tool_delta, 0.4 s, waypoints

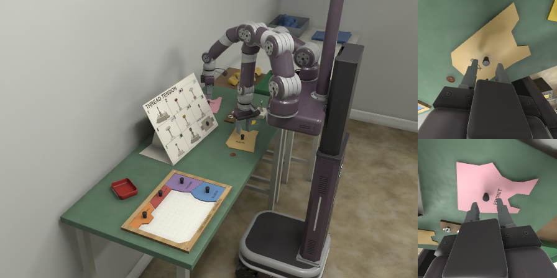R 15 1054 2164, 1 100 0, -7 0 100, 42. L 183 1066 1802, 0 100 0, 91 0 42, 42. Base. Camera 1122, 1 53 85, 100 -1 0

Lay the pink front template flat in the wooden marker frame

R500502516499501500500 L501501504500500500500
